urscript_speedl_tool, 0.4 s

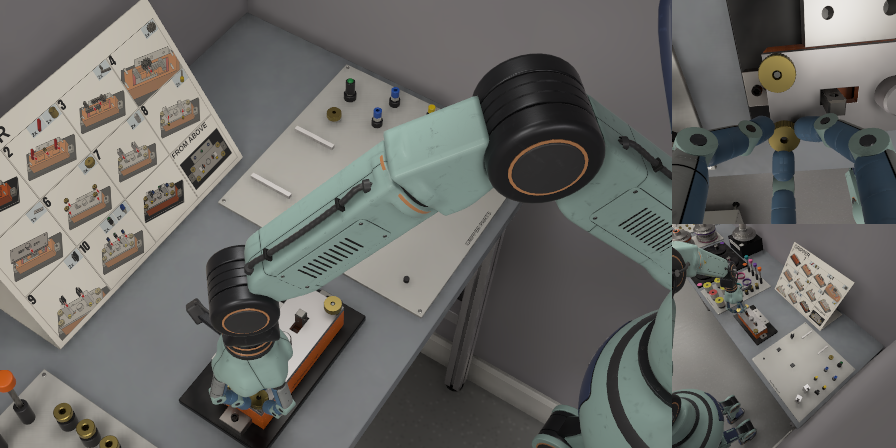R -96 1077 506, 0 100 0, 94 0 35, 19, tips 0 -17 147, 15 9 146, -16 9 146. Base. Camera 1153, 0 81 58, 100 0 0

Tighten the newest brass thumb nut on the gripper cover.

speedl(in_tool([0.000, 0.002, -0.002, 0.00, 0.00, 0.00]), a=5)
rq_move(221)
set_thumb([0.000, -0.026, 0.010])
set_index([0.030, 0.014, 0.013])
set_middle([-0.026, 0.020, 0.013])
set_base([0.000, 0.000, 0.000])
